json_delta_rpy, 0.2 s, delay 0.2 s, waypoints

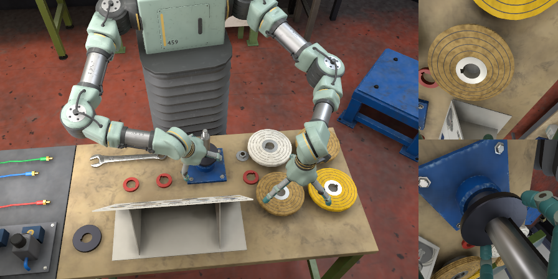R 405 0 880, -31 40 -86, -51 69 51, 119, tips 0 -96 137, 48 25 147, -48 24 146. L 600 258 905, 0 0 -100, 70 71 -1, 142, tips 0 109 127, 96 -55 129, -95 -55 129. Base. Camera 1102 -131 1936, -58 13 -80, 21 98 0

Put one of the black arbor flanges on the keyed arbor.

{"right": {"position": {"x": 1.0, "y": -2.7, "z": -14.3}, "rotation": {"roll": 0.0, "pitch": -0.2, "yaw": -0.1}, "grip": 0.74, "thumb": {"thumb_x": 0.0, "thumb_y": -0.1, "thumb_z": -0.1}, "index": {"index_x": -26.6, "index_y": -9.7, "index_z": -4.2}, "middle": {"middle_x": 25.3, "middle_y": -7.0, "middle_z": -3.8}}, "left": {"position": {"x": 0.2, "y": -0.1, "z": -0.1}, "rotation": {"roll": 0.2, "pitch": -0.2, "yaw": -0.5}, "thumb": {"thumb_x": 0.0, "thumb_y": -0.5, "thumb_z": 0.5}, "index": {"index_x": -0.1, "index_y": 0.4, "index_z": 0.4}, "middle": {"middle_x": 0.0, "middle_y": 0.4, "middle_z": 0.4}}}
